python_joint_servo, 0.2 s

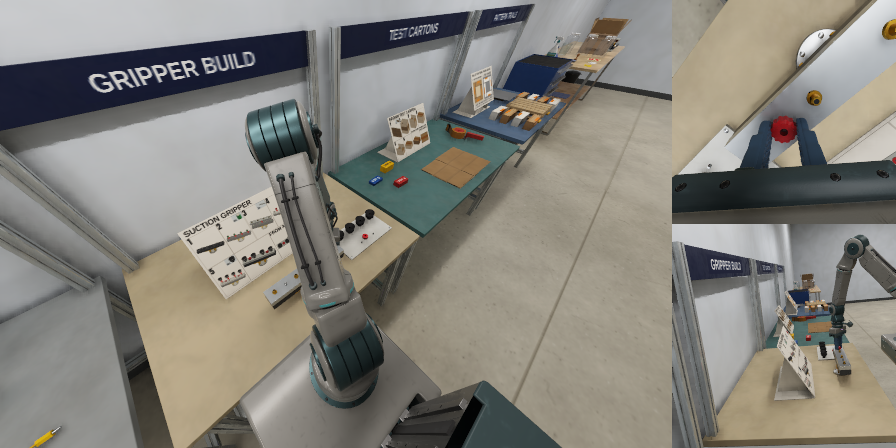R joints 14 35 -22 128 34 22 155, 385 -213 123, 0 0 -100, 64 77 0, 27. Torso joints 615. Base. Camera -18 96 826, 51 -46 -73, -67 -74 0
arm.servo_j([0.249, 0.606, -0.383, 2.236, 0.593, 0.392, 2.707])
arm.gripper.move(0.027)
torso.move(0.615)
base.move(0.000, 0.000, 0.000)

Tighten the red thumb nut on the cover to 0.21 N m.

arm.servo_j([0.247, 0.607, -0.385, 2.237, 0.596, 0.392, 2.713])
arm.gripper.move(0.042)
